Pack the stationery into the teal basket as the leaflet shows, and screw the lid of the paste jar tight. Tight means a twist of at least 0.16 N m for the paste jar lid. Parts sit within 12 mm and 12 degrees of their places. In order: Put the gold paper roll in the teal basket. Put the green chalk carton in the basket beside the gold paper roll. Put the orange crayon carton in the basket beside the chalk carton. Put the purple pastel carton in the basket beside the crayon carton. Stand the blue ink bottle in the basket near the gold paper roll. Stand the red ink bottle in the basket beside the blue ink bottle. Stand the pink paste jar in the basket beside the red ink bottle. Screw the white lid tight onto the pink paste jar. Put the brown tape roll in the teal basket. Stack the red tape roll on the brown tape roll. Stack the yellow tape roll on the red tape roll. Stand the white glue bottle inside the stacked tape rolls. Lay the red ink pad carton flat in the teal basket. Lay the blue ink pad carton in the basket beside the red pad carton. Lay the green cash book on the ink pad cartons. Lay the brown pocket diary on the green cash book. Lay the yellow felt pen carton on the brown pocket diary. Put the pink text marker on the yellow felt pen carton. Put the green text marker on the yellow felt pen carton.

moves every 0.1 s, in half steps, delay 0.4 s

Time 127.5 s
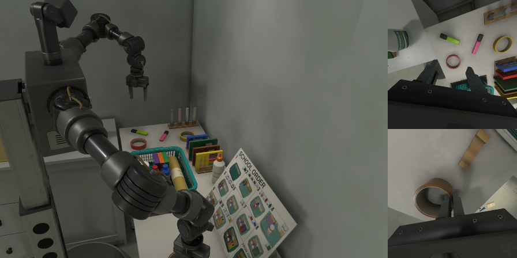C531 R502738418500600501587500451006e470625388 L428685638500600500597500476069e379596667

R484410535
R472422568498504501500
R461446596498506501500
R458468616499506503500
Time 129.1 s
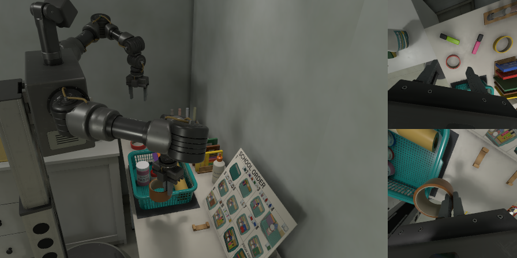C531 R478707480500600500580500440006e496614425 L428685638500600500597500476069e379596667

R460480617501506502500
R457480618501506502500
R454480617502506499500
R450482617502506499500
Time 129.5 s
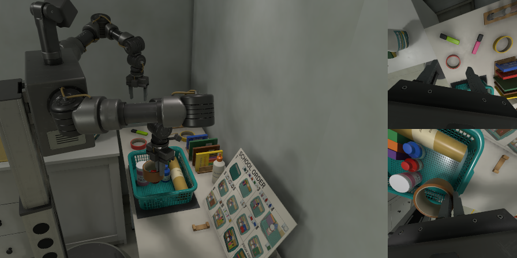C531 R469703504500600500577500437006e503607458 L428685638500600500597500476069e379596667

R449488616500506500500e456492617
R457516596500506500500e461514596
R470542569e469536572
R484550535503502501500e487542536
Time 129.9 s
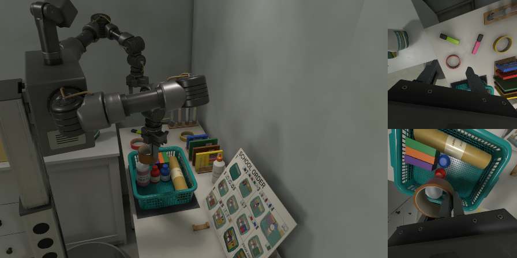C531 R461699525500600500575500434006e499603486 L428685638500600500597500476069e379596667

R496540511503502501500
R501522497
hold
hold
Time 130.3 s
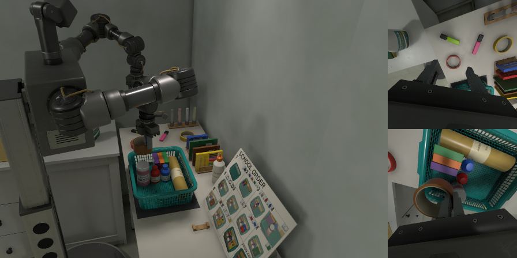C531 R452701545500600499572499431006e491606506 L428685638500600500597500476069e379596667

hold
hold
R502508499
R504516498
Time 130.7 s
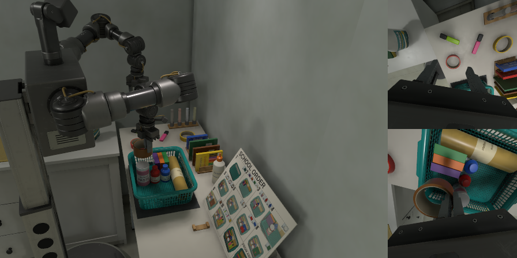C531 R452707547500600501572501430006e490610508 L428685637500600500597500476069e379596667

R502532499
R500544500
R498554501
R496560502
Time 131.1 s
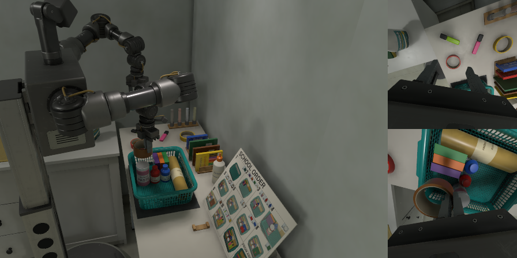C531 R452708547500600500572501430006e490611508 L428685638500600500597500476069e379596667

R498562501
R500558500
R502550499
R500546500
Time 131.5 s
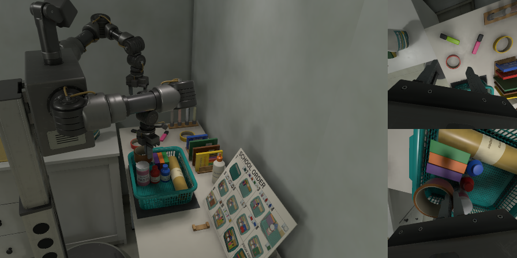C531 R452717547500600500572500430006e490618509 L428685638500600500597500476069e379596667

R500538500
R498532501
R498524501
R498518501
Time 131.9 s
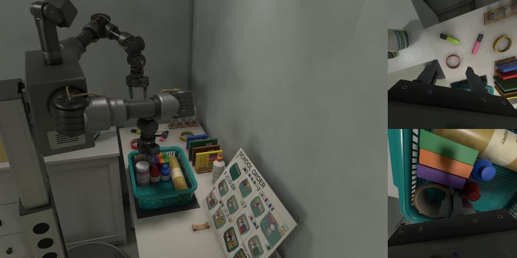C531 R452728547500600500572500430006e489628509 L428685638500600500597500476069e379596667

R500510500
R499506498
hold
R500500500
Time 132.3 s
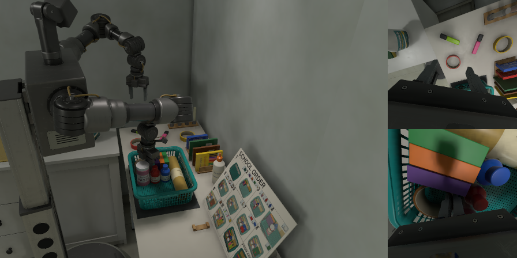C531 R452735547500600500572500430006e488633509 L428685638500600500597500476069e379596667

R500500500
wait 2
R500500500500500500514
R500500500500500500507
hold
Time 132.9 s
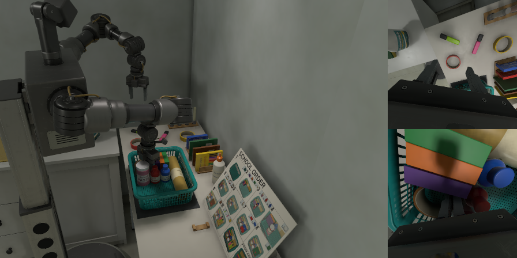C531 R452736547500600501572501430006e487635509 L428685638500600500597500476069e379596667

hold
hold
hold
hold
hold
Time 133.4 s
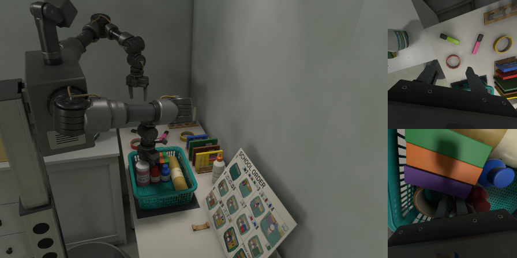C531 R452736547500600501572500430016e487635509 L428685638500600500597500476069e379596667

R499492498 L503512492500500500460
R499482498 L508528480500500500460
R500462500e504464504 L516554465500502500460
R502444499 L524576454500502500461
R504422496 L526596442e575554480
R509412487498504501500 L529608434e584564471
R525410469498510501500 L527610430e583570465
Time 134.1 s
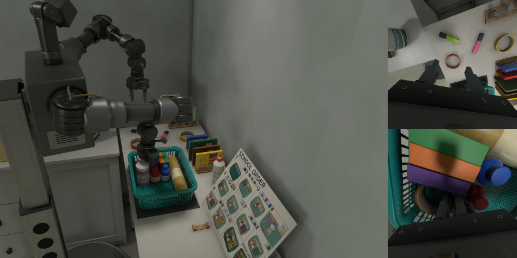C531 R452735547500600501572500430013e488634509 L428687636500600500597500476063e381597667

R541420448500518500500 L526606431
R561438426500524500500 L524596441
R572454412498528501500 L521588453
R578458407498530501500 L512568471
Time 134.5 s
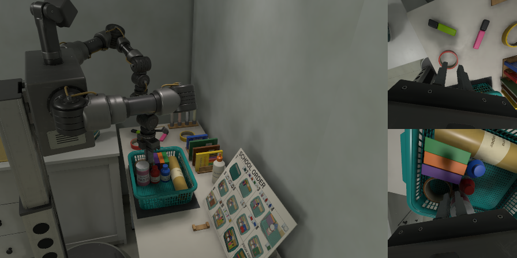C531 R453718545500600501570500429013e490621508 L434709623499600500597500475024e396607663

R579454408500530500500 L505544488
R576452407500530500500e516454368 L500520500
R575454406500530500500e506456367
R576458403498530501500
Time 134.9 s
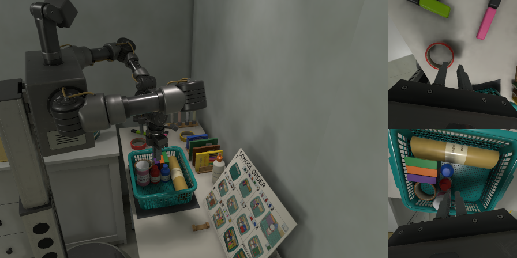C531 R463707533500600501560500420013e498610491 L439726613499600500597501475024e409623655

R579460404498530501500
R580462406498530501500
R579462408499530498500
R570466417499528498500
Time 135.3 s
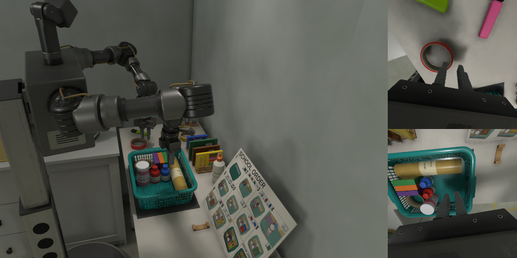C531 R479698514500600501541501409013e502602464 L439732612500600500597500475024e411628653

R559470425499524498500e474486426
R543480444498518501500e480486452
R528488466498512501500 L500500500
R514494484
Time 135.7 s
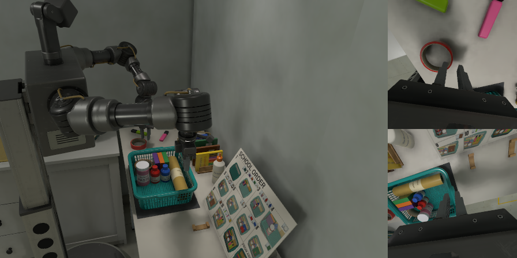C531 R498689492500600501518501402013e498598438 L439732612500600500597500475024e411627653

R504498496499502498500
hold
R498500501
hold
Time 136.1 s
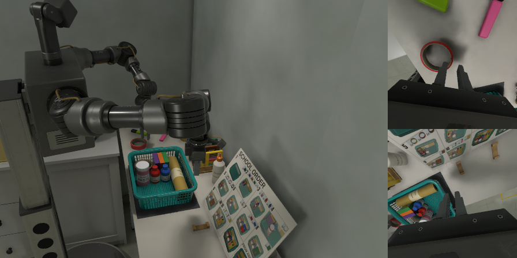C531 R506685482499600500506500400013e494595427 L439732612500600500597500475024e411628653

L500504500
L498510501
L498522501
L497536499
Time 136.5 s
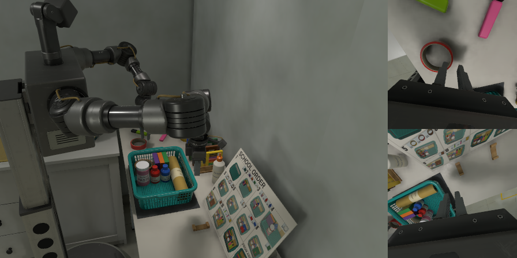C531 R506685482500600500506500400013e494595426 L439732612500600500597500475024e411628653

L498544496
L499542498e504526491
L500532500
L500520500
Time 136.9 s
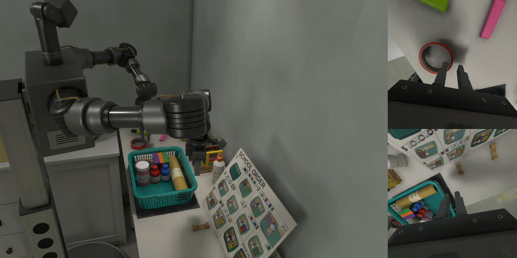C531 R506685482500600500506500400013e494595426 L439734612500600500597500475024e411629653

L500512500
hold
hold
hold
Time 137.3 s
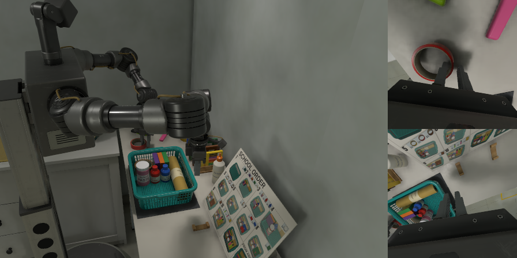C531 R506685482500600500506500400013e494595426 L439743612500600500597500475024e411635651

L500498500500500500476
hold
hold
L498500501
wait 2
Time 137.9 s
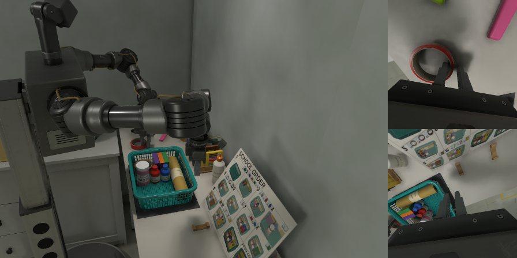C531 R506685482500600500506500400013e494595426 L439744612500600500597500475024e411636651

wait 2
L498496501
L498486501
L498468501
L499446498
L500424496
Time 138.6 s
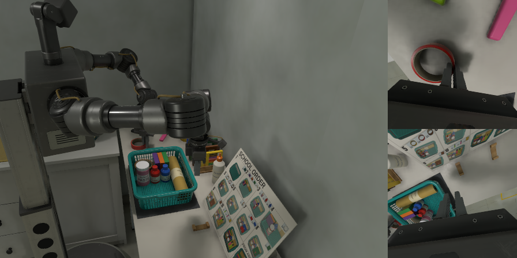C531 R506685482500600500506500400013e494595426 L439743612500600500597500475006e411636651

L503408492e504432507
L507404478500506500500e513426498
L510412459500510500500
L513436428501518502500
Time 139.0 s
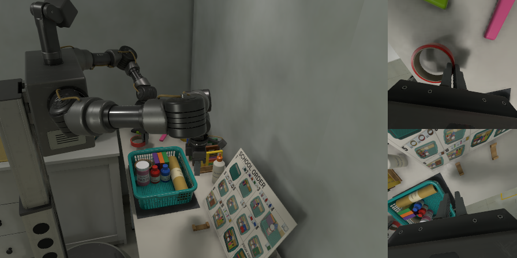C531 R506685482500600500506500400013e494595426 L439737612500600500597500475006e411632653

L516464402501522502500
L519484387501526502500
L523494383500526500500e580500410
L523496381498526501500e574500402
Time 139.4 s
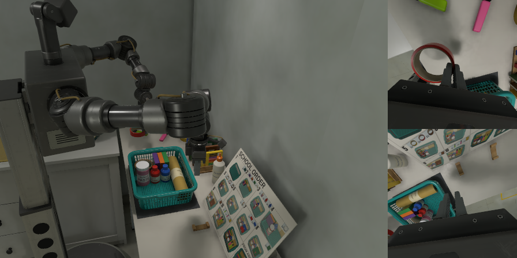C531 R506685482500600500506500400013e494595426 L440719608501600500596499471006e413618652

L520496384500526500500e567500399
L518494385500526500500e559500396
L521492386499526498500e550498396
L520494393499524498500
